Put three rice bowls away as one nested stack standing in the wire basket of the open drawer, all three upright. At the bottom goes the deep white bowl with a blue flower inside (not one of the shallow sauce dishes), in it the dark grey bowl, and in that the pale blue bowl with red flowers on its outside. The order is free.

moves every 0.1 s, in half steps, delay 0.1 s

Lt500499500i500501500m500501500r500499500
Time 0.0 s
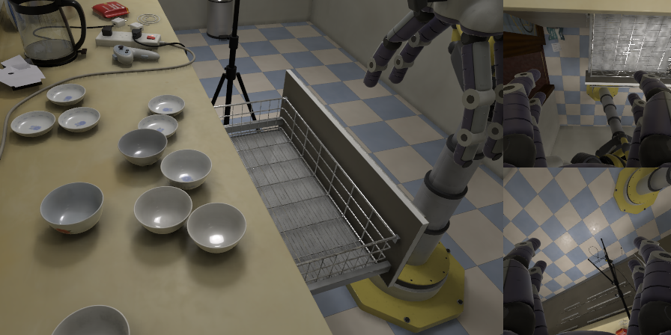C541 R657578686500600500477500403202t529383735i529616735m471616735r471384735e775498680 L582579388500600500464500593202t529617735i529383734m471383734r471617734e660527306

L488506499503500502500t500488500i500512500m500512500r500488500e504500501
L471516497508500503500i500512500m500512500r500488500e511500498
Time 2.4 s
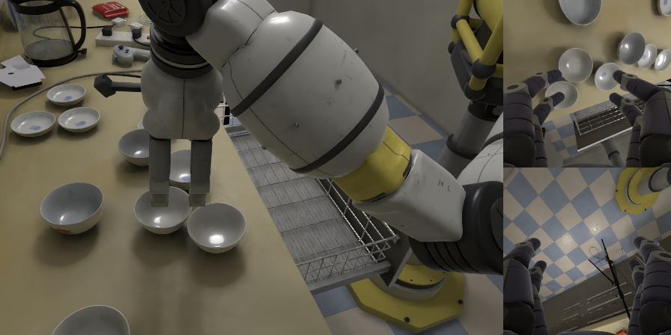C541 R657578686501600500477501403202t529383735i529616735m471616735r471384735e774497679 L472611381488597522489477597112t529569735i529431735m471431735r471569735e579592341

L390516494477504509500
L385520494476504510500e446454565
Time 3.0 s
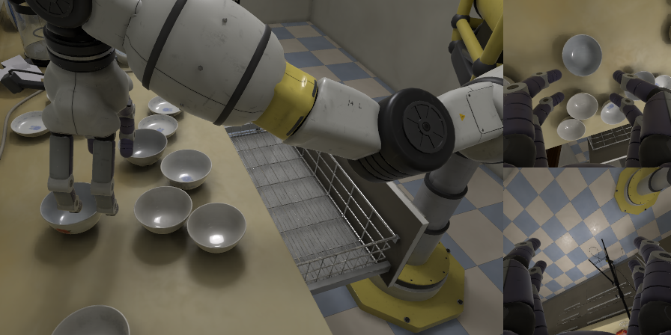C541 R657578686501600500477501403202t529383735i529616735m471616735r471384735e774497680 L438619379489599507497492600112t529569735i529431735m471431735r471569735e558575370

L427530496483502510500
L452516496
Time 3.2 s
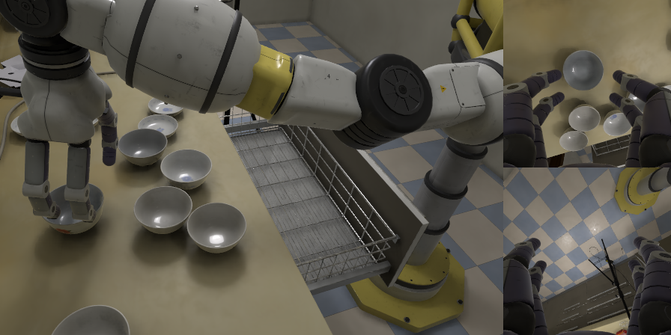C541 R657578686501600500477501403202t529383735i529616735m471616735r471384735e774497679 L431623378489599504499496600112t529569735i529431735m471431735r471569735e554570381

L473506496
hold
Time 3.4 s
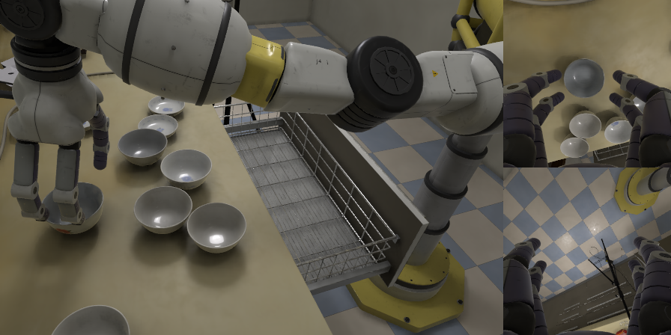C541 R657578686501600500477500403202t529383735i529616735m471616735r471384735e774498680 L428624378487599502499498600112t529569735i529431735m471431735r471569735e553569384

L495502497
L497500498498500503500
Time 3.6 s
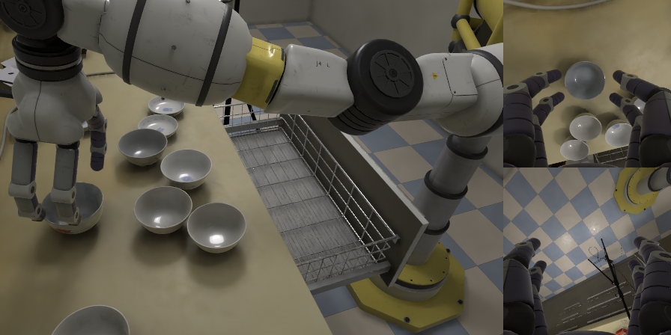C541 R657578686500600500477500403202t529383735i529616735m471616735r471384735e775498680 L428624378486599500498500600112t529569735i529431735m471431735r471569735e554570382

hold
hold
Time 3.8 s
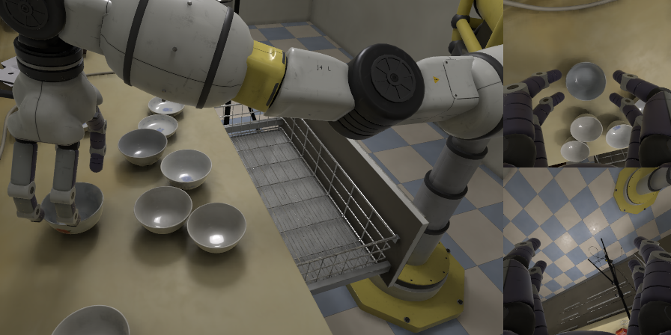C541 R657578686500600500477500403202t529383735i529616735m471616735r471384735e775498680 L427624378485599500498500600112t529569735i529431735m471431735r471569735e554571381

hold
L500512500
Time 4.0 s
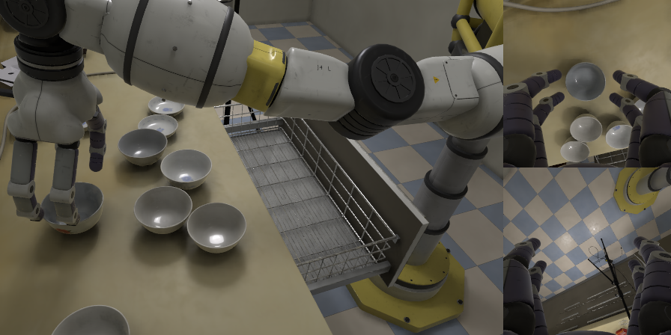C541 R657578686500600500477500403202t529383735i529616735m471616735r471384735e775498680 L427624378485599500498500600112t529569735i529431735m471431735r471569735e554571381

L501524498
L499538497
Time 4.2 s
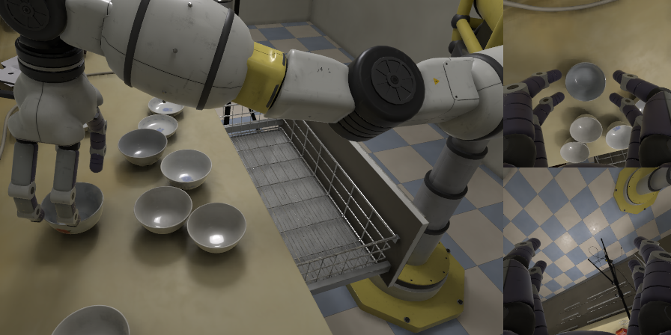C541 R657578686500600500477500403202t529383735i529616735m471616735r471384735e775498680 L427626378485599500498500600112t529569735i529431735m471431735r471569735e554572380

L499544497t500495500i500505500m500505500r500495500
L499538497
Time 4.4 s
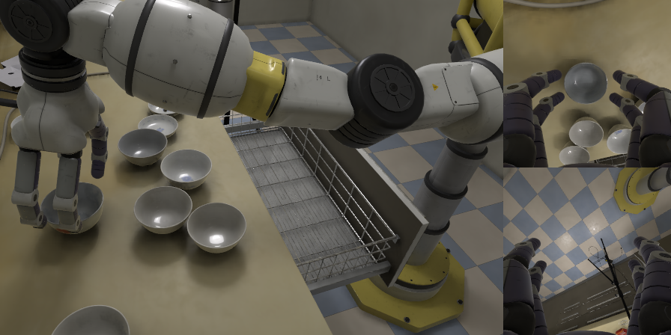C541 R657578686500600500477500403202t529383735i529616735m471616735r471384735e775498680 L427631377485599500498500600111t529568735i529432735m471432735r471568735e555575379

L501528496t500495500i500505500m500505500r500495500
L501516498t500495500i500505500m500505500r500495500
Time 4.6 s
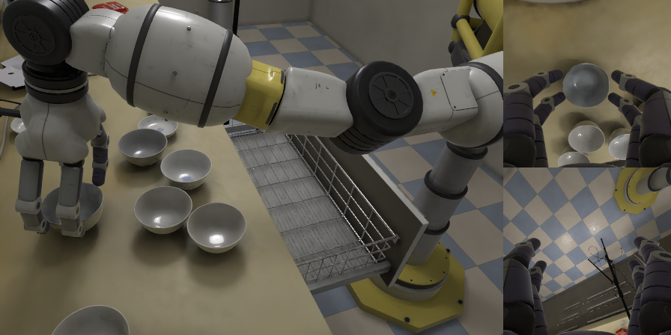C541 R657578686500600500477500403202t529383735i529616735m471616735r471384735e775498680 L427634377485599500498500600103t529564735i529435735m471435735r471565735e555577379

L500504500t500495500i500505500m500505500r500495500
Lt500495500i500505500m500505500r500495500
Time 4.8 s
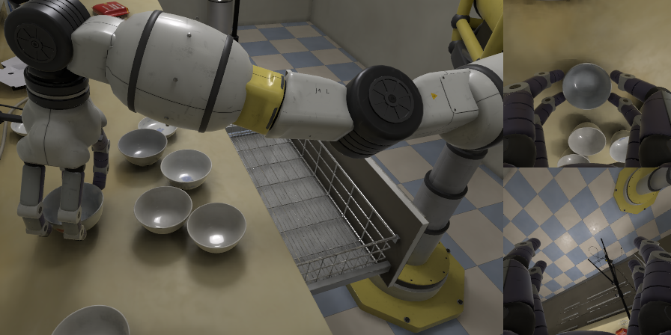C541 R657578686500600500477500403202t529383735i529616735m471616735r471384735e775498680 L427635377485599500498500600097t529561735i529438735m471438735r471562735e555578378

Lt500495500i500505500m500505500r500495500
Lt500500499i500500499m500505500r500495500
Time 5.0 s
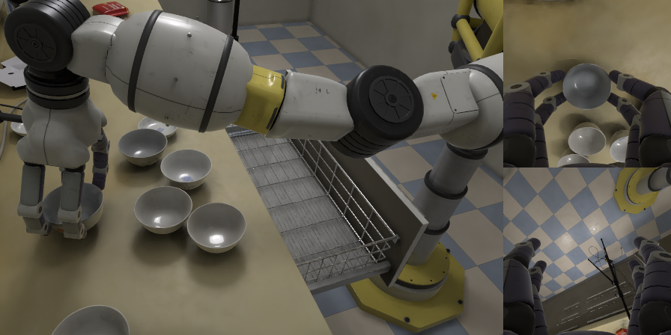C541 R657578686500600500477500403202t529383735i529616735m471616735r471384735e775498680 L427635377485599500498500600094t529559735i529439735m471441735r471558735e555578378

Lt500501500m500501500r500495500
Lt500497500i500504500m500503500r500497500
Lt500492499i500511499m500510498r500491498
Lt500488498i500517498m500516497r500485497
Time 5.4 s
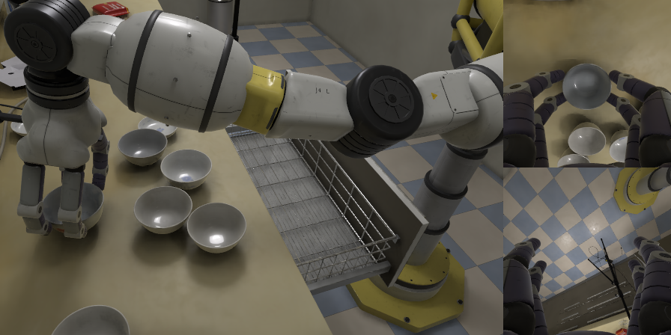C541 R657578686500600500477500403202t529383735i529616735m471616735r471384735e775498680 L427635377485599500498500600094t529559735i529439734m471441735r471557735e555578378

Lt500488498i500518498m500518497r500482497
L500496500
L500480500i500517498r500484498
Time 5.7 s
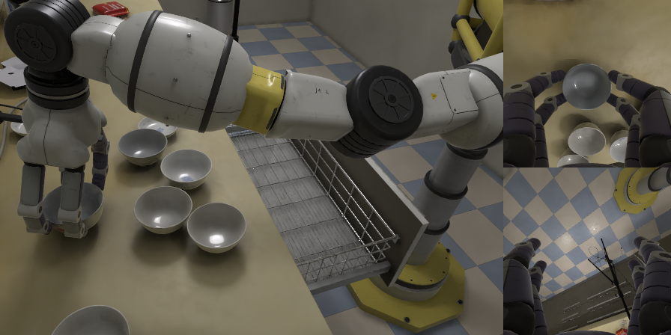C541 R657578686500600500477500403202t529383735i529616735m471616735r471384735e775498680 L427635377485599500498500600091t530558734i529441734m471443734r471556734e555578378

L501462503
L505438511500506500500
